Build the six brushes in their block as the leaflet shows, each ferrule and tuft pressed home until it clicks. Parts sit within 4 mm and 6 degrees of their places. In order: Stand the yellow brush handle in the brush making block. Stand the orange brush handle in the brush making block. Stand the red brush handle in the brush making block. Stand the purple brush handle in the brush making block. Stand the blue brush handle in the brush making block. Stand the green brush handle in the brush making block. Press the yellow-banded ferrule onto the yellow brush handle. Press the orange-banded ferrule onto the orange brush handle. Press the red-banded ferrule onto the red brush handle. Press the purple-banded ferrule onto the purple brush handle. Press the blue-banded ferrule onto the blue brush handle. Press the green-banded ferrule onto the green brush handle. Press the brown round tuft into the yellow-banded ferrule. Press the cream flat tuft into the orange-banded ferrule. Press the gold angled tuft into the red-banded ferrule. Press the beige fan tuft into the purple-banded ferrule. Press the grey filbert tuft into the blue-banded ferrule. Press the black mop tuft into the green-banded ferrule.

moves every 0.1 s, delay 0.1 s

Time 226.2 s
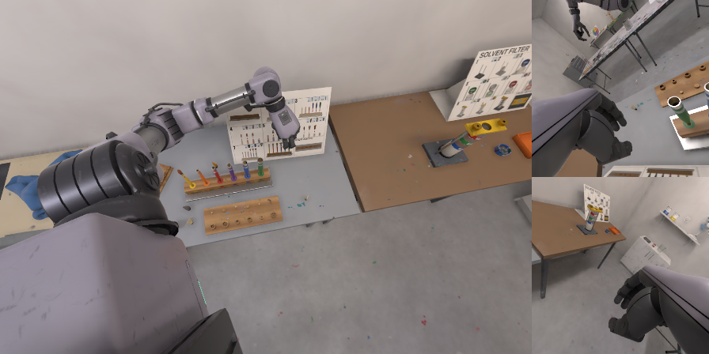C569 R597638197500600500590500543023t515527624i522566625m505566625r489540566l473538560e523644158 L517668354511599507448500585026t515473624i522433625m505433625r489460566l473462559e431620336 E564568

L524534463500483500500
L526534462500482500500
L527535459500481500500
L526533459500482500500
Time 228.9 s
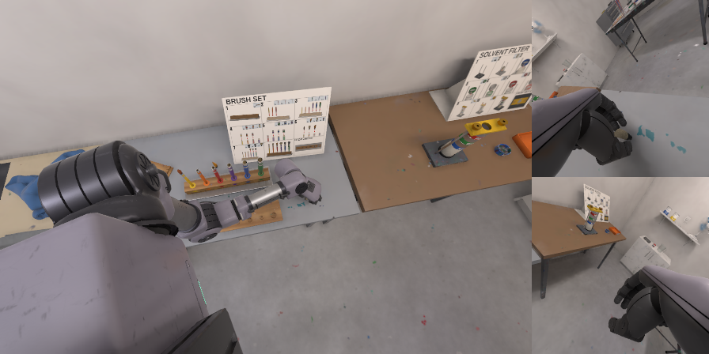C569 R597638197500600501590500543023t515527624i522566625m505566625r489540566l473538560e523644158 L543715315505599511409500542025t515473624i522434625m505433625r489460566l473462559e456649278 E564568

Lt500496500i500505500m500505500
Lt500496500i500505500m500505500
Lt500496500i500505500m500505500
Lt500496500i499506500m500505500
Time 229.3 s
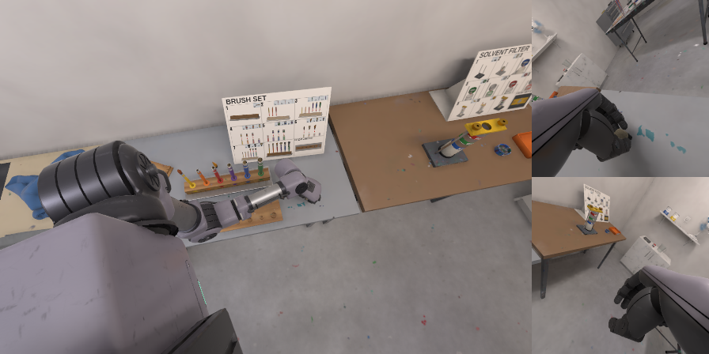C569 R597638197500600501590500543023t515527624i522566625m505566625r489540566l473538560e523644158 L543715315505599511409500542013t515468624i522440625m505439625r489460566l473462559e456649278 E564568

Lt500496500i499506500m500505500
Lt500496500i499506500m500505500
Lt500501500i500501499m500505500
L500497500t501495498i500504498m500501499
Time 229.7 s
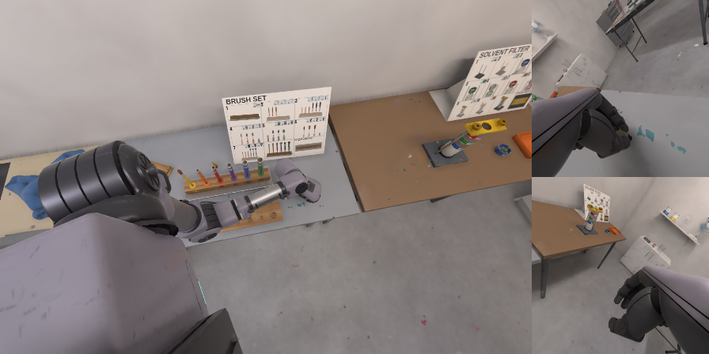C569 R597638197500600501590500543023t515527624i522566625m505566625r489540566l473538560e523644158 L543715315505599511409500542005t515465625i521445626m505445626r489460566l473462559e456649278 E564568

L500490500t502488496i500506497m500503497r500499498l500500498
L500484500t502483495i499507498m500504497r500500497
L500484500i499508497m500505497l500500497
L500488500t501486495r500500497
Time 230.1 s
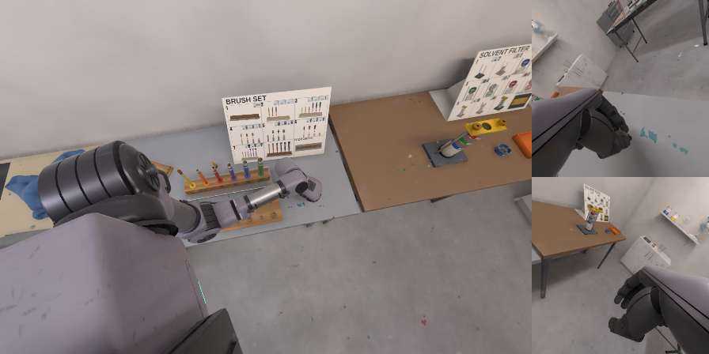C569 R597638197500600501590500543023t515527624i522566625m505566625r489540566l473538560e523644158 L543711315505599511409500542003t515464624i521446626m505445625r489460564l473462558e455649278 E564568

L500494500i499510496m500506497r500500497l500500498
Lt501486495l500500498
Lr500500497l500500498
Lt502485495l500500498
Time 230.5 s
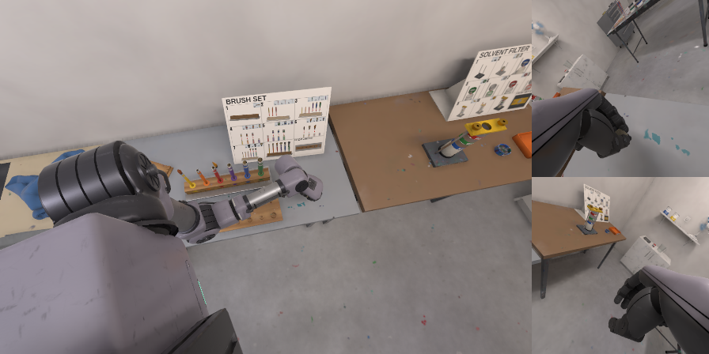C569 R597638197500600501590500543023t515527624i522566625m505566625r489540566l473538560e523644158 L543708315505599511409500542002t515463624i521446626m505445625r489460561l473462555e455649277 E564568

L498495500500503500500m500507497r500499497l500499498
L494486500500508500500l500499498
L487474501500513501500
L480465501500516501500r500499499l500499498
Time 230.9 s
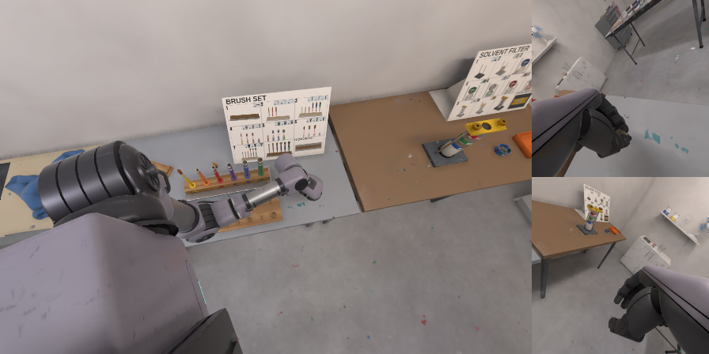C569 R597638197500600501590500543023t515527624i522566625m505566625r489540566l473538560e523644158 L542705315506599511411500546002t515463624i521446626m505446625r488459557l473461553e454649279 E564568

L475458501499519501500
L471454501499520501500
L469451502499521501500r500499499l500499500
L468451502499520501500
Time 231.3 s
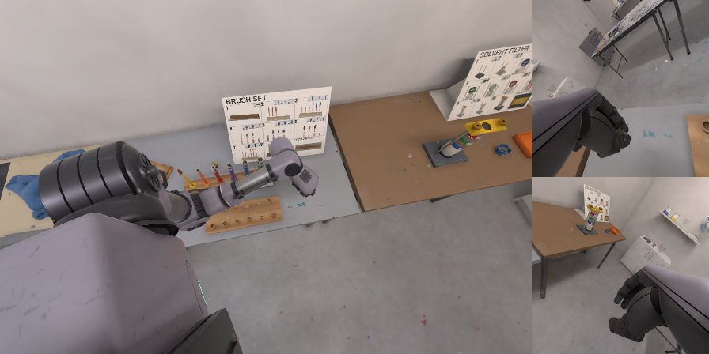C569 R597638197500600501590500543023t515527624i522566625m505566625r489540566l473538560e523644158 L533689315508599510426499567002t515463624i521446626m505446625r488458556l472461551e445648288 E564568

L470453503499519502500
L473458503499518502500
L478467503499515501500
L483477502499512501500
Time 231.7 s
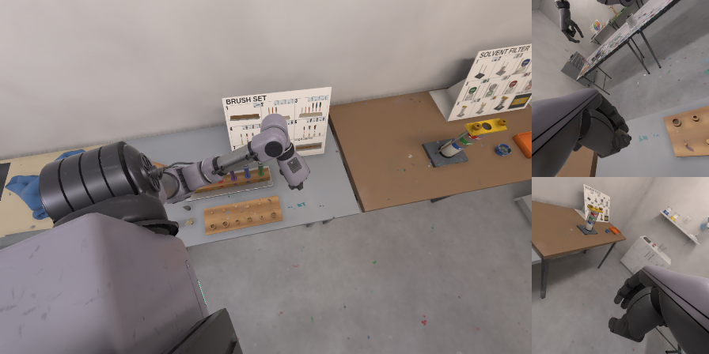C569 R597638197500600501590500543023t515527624i522566625m505566625r489540566l473538560e523644158 L520669316509599508447498585002t515463624i521446626m505446625r488457556l472460551e434642306 E564568

L489486501499509501500
L496494500
hold
hold
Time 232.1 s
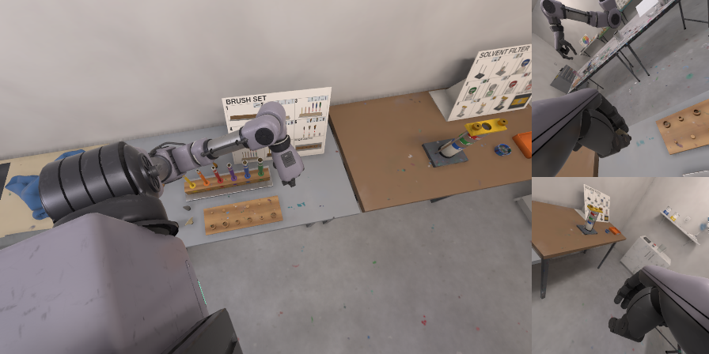C569 R597638197500600501590500543023t515527624i522566625m505566625r489540566l473538560e523644158 L516663317509599507458498591002t515463624i521446625m505446625r488457556l472460551e430636317 E564568

hold
B498501500
B491507500
B480514500
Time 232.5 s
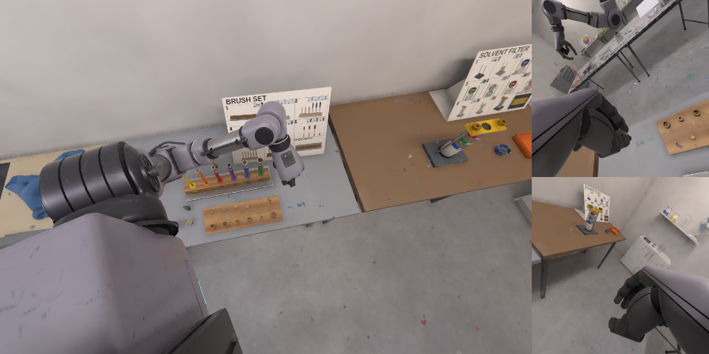C569 R597638197500600500590500543023t515527624i522566625m505566625r489540566l473538560e523644158 L515663317509599506458498591002t515463624i521446625m505446625r488457556l472460551e430636317 E564568

B470522500
Lt501485495 B461529501
B455534501
B450537500
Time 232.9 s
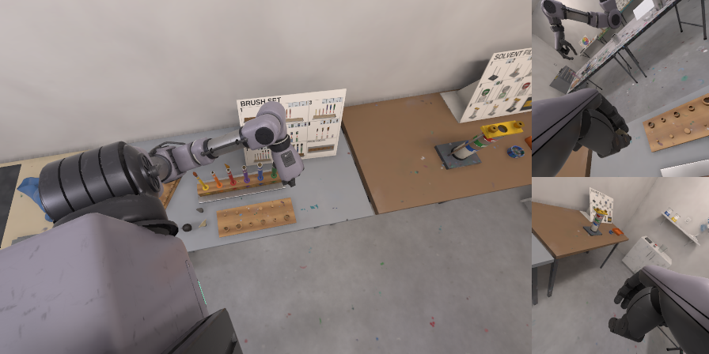C568 R593643195500600501590500543023t515527624i522566625m505566625r489540566l473538560e522649156 L512668315508599506458498591002t515463624i521446625m505446625r488457556l472460551e429641315 E564568

B448539500
B447540500
B449539500
B452536500
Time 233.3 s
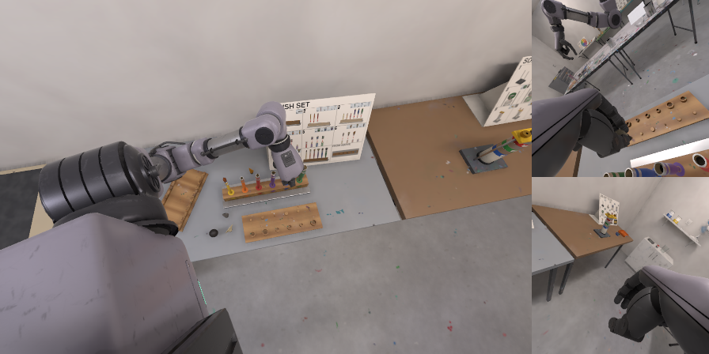C568 R597643196500600501590500544023t515527624i522566625m505566625r489540566l473538560e527649156 L515668315508599506458498591002t515463624i521446625m505446625r488457556l472460551e433641314 E564568

B459530501
B467524501
B476518500
B486511500
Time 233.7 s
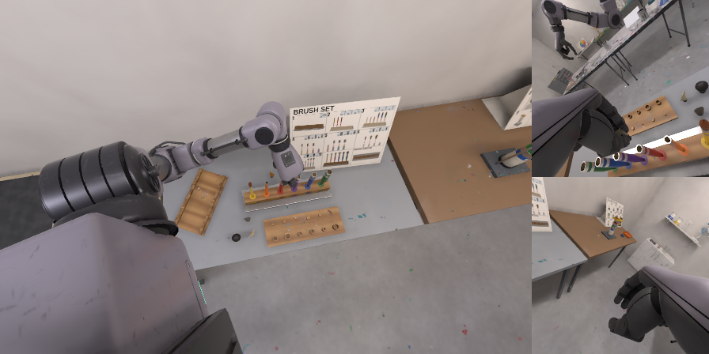C569 R596641194500600500590500543023t515527624i522566625m505566625r489540566l473538560e524647154 L514666313509599506458498591002t515463624i521446625m505446625r488457556l472460551e430639313 E564568

hold
hold
hold
hold
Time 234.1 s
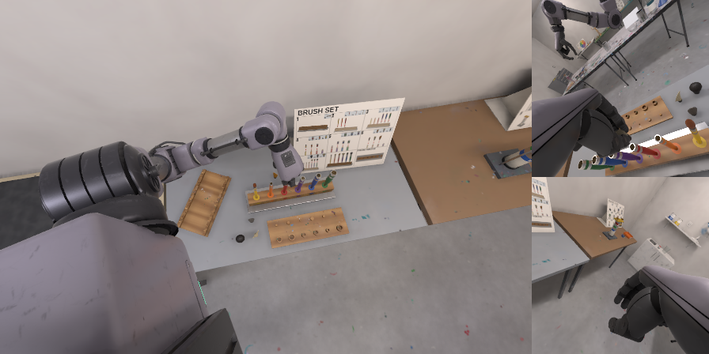C568 R595643199500600500590500544023t515527624i522566625m505566625r489540566l473538560e520650160 L513668318509599506458498591002t515463624i521446625m505446625r488457556l472460551e427641318 E564568

hold
hold
L494498500500505500500
L488496501500510500500
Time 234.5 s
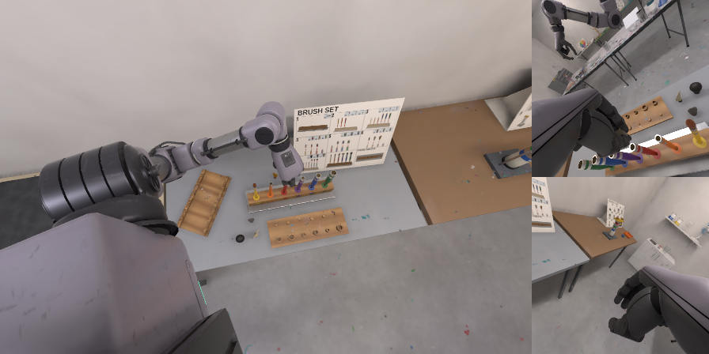C568 R594643199500600500590500544023t515527624i522566625m505566625r489540566l473538560e521650160 L513668318509599506458498591002t515463624i521446625m505446625r488457556l472460551e427641318 E564568

L481499502500514501500
L479503501500515501500
L480508500500515501500
L483511500499513501500
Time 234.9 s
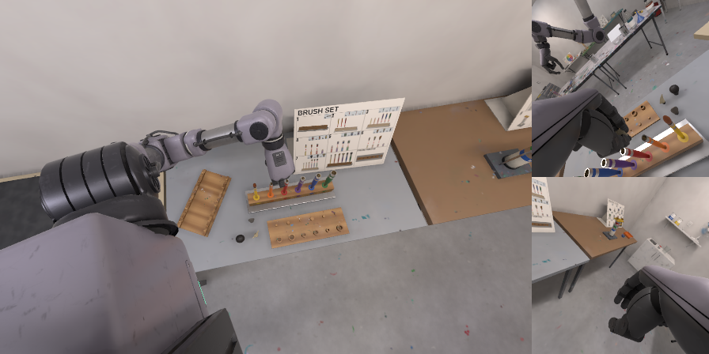C568 R594643199500600501590500544023t515527624i522566625m505566625r489540566l473538560e521650160 L505668318509599505477497597002t515463624i521446625m505446625r488457556l472460551e422636324 E564568

L491512500499508500500
L496511500
L499507499
L500503500500500501500
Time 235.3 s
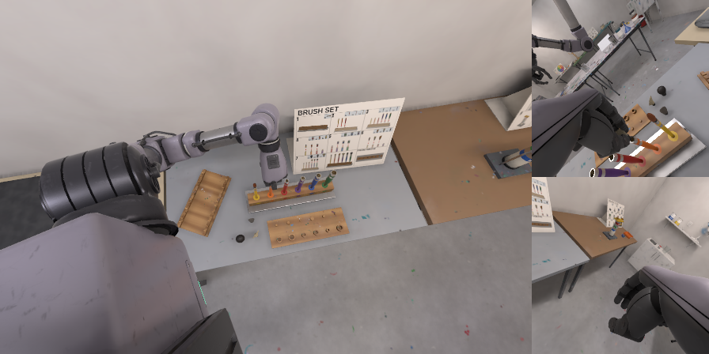C568 R594643199500600500590500544023t515527624i522566625m505566625r489540566l473538560e521650160 L501673318509600503487498599002t515463624i521446625m505446625r488457556l472460551e420636323 E564568

hold
hold
hold
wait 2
L501501500
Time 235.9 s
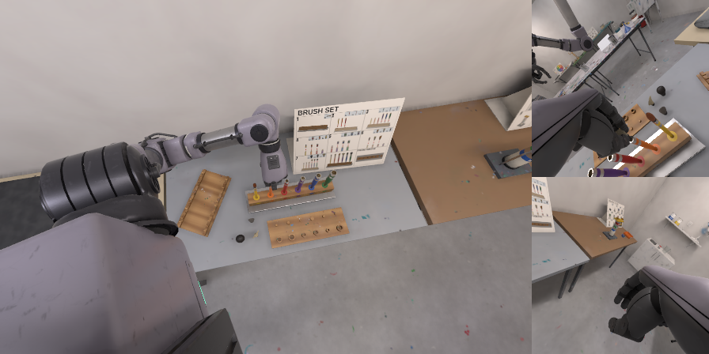C568 R594643199500600501590500544023t515527624i522566625m505566625r489540566l473538560e521650160 L501673318509600503487498599002t515463624i521446625m505446625r488457556l472460551e421637322 E564568

L501503500
L501504500
L500503500
L500503500
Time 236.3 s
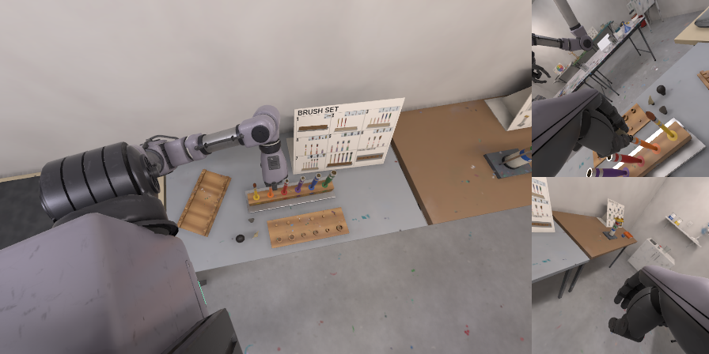C568 R594643199500600500590500544023t515527624i522566625m505566625r489540566l473538560e521650160 L502674318509600503487498599002t515463624i521446625m505446625r488457556l472460551e421638321 E564568

L500504500
L500505500
L500505500
L500505500
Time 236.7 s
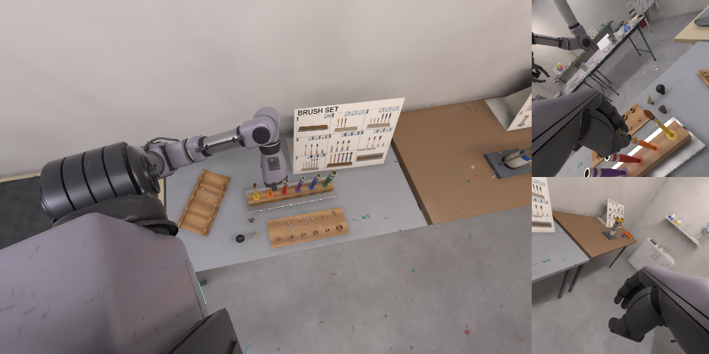C568 R594643199500600500590500544023t515527624i522566625m505566625r489540566l473538560e521650160 L502676318508600503487498599002t515463624i521446625m505446625r488457556l472460551e422639320 E564568

L500505500
L500505500
L500504500
L500500500
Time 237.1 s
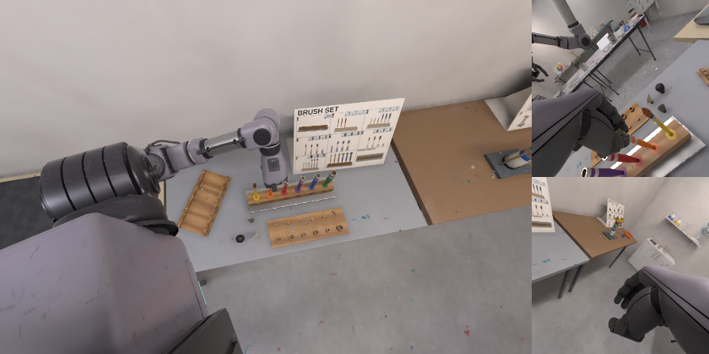C568 R594643199500600501590500544023t515527624i522566625m505566625r489540566l473538560e521650160 L502678318509600503487498599002t515463624i521446625m505446625r488457556l472460551e422640318 E564568

hold
Lt501484494m500506497
hold
hold
hold
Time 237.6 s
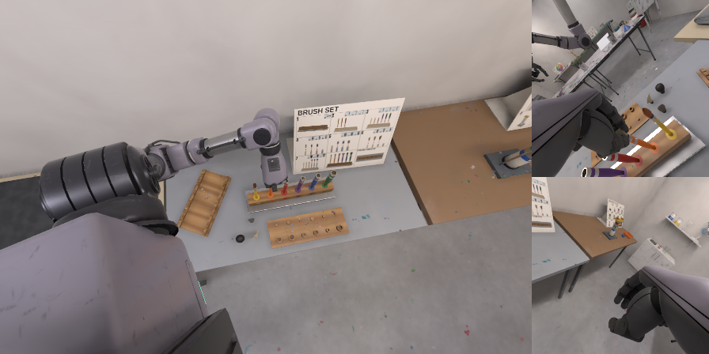C568 R594643199500600501590500544023t515527624i522566625m505566625r489540566l473538560e521650160 L502677318509600503487498599002t514463624i521446625m505445625r488457556l472460551e422640318 E564568

Lt501485494i499508497
Lt501493498i500504499m500503499
Lt500501500i500499500m500501500
Lm500499500
hold
Lt500500499i500499500m500498500
Lt500501500i500498500m500498500
Lt500505500i501494500m500494500r500500501l500500501
Lt500509500i501489500m500491500r500501505l500501504
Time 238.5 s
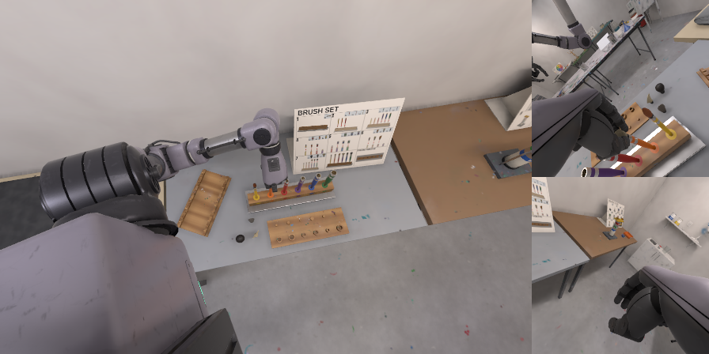C568 R594643199500600501590500544023t515527624i522566625m505566625r489540566l473538560e521650160 L502678318509600503487498599007t514465624i521444626m505443625r488457556l472460551e422640318 E564568

Lt500509500i501489500m500490500l500501504
Lt500505500m500494500r500501505l500501505
Lr500501505l500501504
Lr500501505l500501503
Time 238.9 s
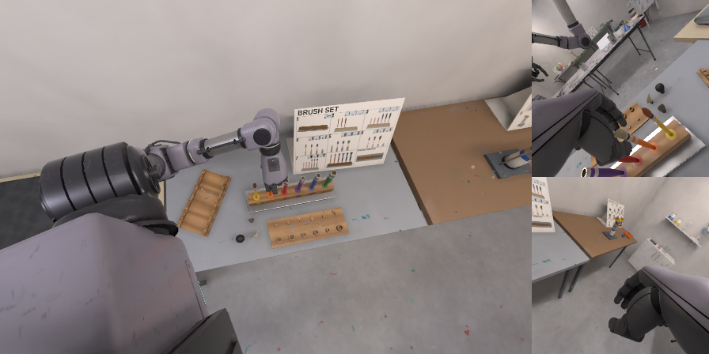C568 R594643199500600501590500544023t515527624i522566625m505566625r489540566l473538560e521650160 L502678318508600503487498599026t514474624i522433626m505433625r488458561l473461556e422640318 E564568

L500493499t501500500r500501504l500501502
L500483499
L500477502
L500475505
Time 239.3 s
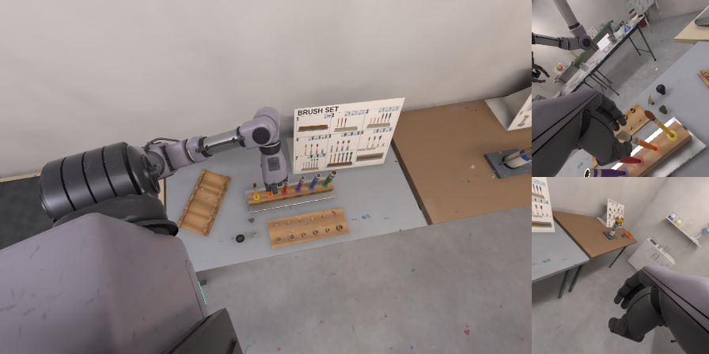C568 R594643199500600501590500544023t515527624i522566625m505566625r489540566l473538560e521650160 L502674318509600503487498599027t515474624i522432626m505432625r489460566l473462559e422638320 E564568

L500481514500502498500
L502489525499507496500
L503504533498512495500
L505519536498515493500
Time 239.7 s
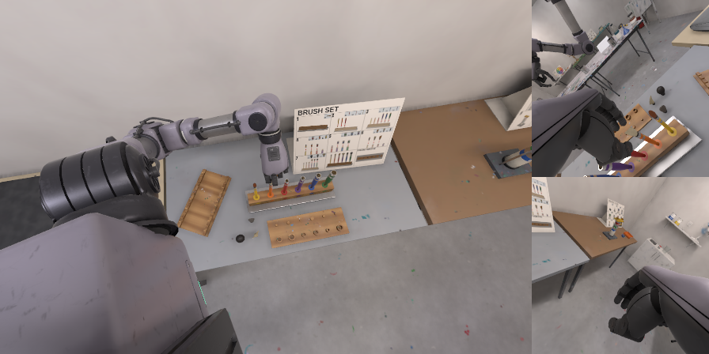C568 R594643199500600501590500544023t515527624i522566625m505566625r489540566l473538560e521650160 L502667324511599503491498600027t515474624i522432626m505432625r489460566l473462559e420629331 E564568

L506535533499516492500
L506546530499517492500
L506553523499517493500
L505556516500515494500
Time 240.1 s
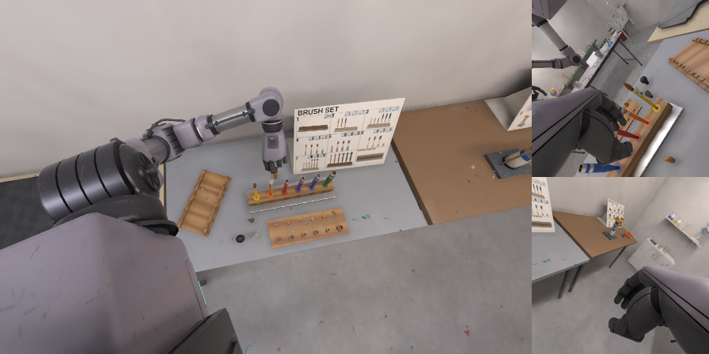C568 R594643199500600500590500544023t515527624i522566625m505566625r489540566l473538560e521650160 L505679338522598496514501599027t515474624i522432626m505432625r489460566l473462559e429634329 E564568

L504553510500512495500
L503549507500509496500
L502538503501507498500
L500527501501504499500
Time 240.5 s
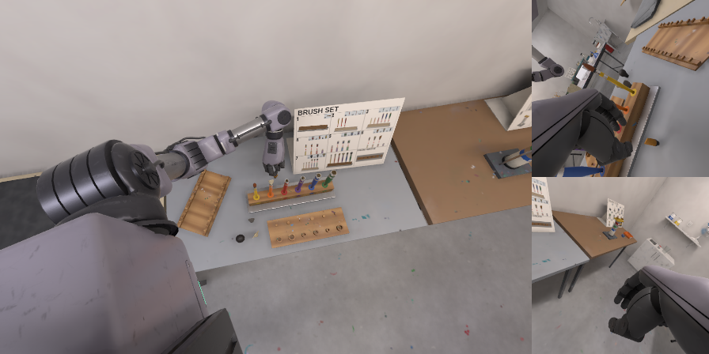C568 R594643199500600500590500544023t515527624i522566625m505566625r489540566l473538560e520650160 L507701343529595489532501595027t515474624i522432626m505432625r489460566l473462559e443642321 E564568

L500516499501502499500
L500507500
hold
hold
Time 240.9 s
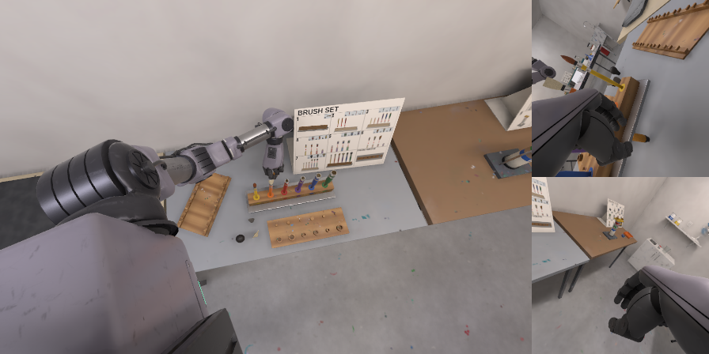C568 R594643199500600500590500544023t515527624i522566625m505566625r489540566l473538560e521650160 L507708343530595488536500593027t515474624i522432626m505432625r489460566l473462559e447643319 E564568

L500501500
L500507500500501501500
L500515500500502500500
L501521500500502500500
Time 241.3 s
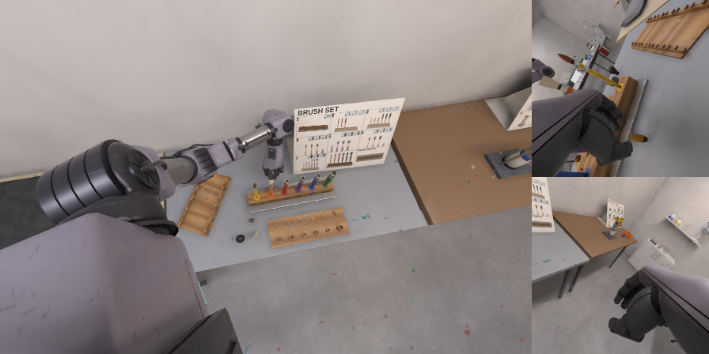C568 R594643199500600500590500544023t515527624i522566625m505566625r489540566l473538560e521650160 L507711343529595488536500593027t515474624i522432626m505432625r489460566l473462559e448644318 E564568

L500524500
L501521500
L500515500501500500500
L500507500
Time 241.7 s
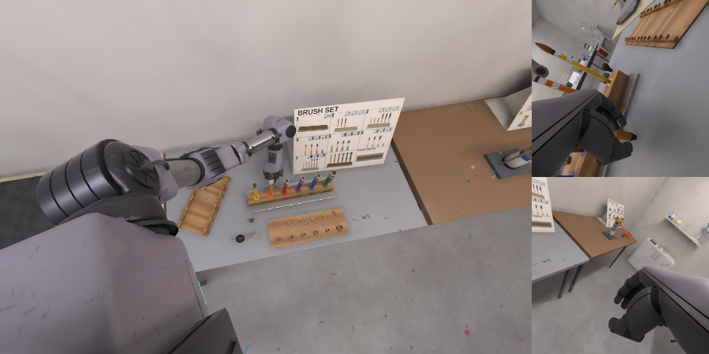C568 R594643199500600500590500544023t515527624i522566625m505566625r489540566l473538560e520650160 L507719343529595488538501593027t515474624i522432626m505432625r489460566l473462559e455644316 E564568

hold
L500500500
hold
Lt500499500i500502500m500501500
Lt500496500i499506500m500505500
hold
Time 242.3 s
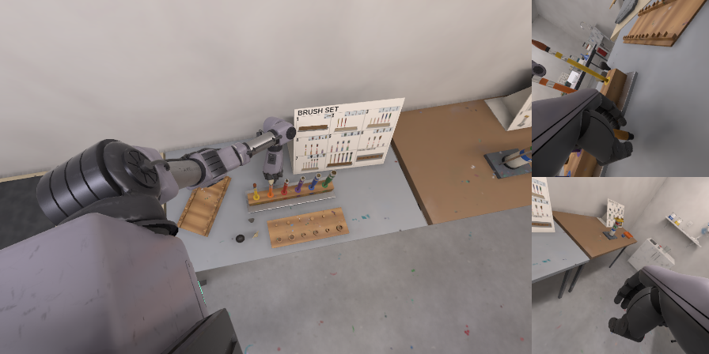C568 R594643199500600501590500544023t515527624i522566625m505566625r489540566l473538560e521650160 L507721343529595489538500593026t515474624i522433626m505433625r489460566l473462559e456644316 E564568

Lt500496500i499506499m500505500
Lt500497500i499506499m500505500
Lt500497500i500505500m500505500
Lt500497500m500505500
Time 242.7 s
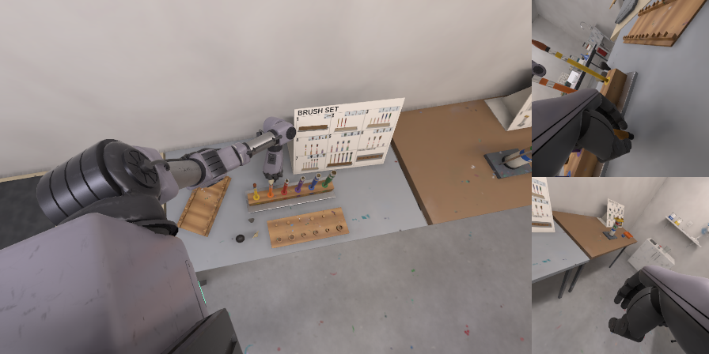C568 R594643199500600501590500544023t515527624i522566625m505566625r489540566l473538560e521650160 L507721343529595489538500593014t515469624i522441625m505440625r489460566l473462559e456644316 E564568

Lt500497500i500504500m500505500
Lt500496500i500505500m500505500
Lt500496500i500505500m500505500
L500499500t500499500i500501500m500501500
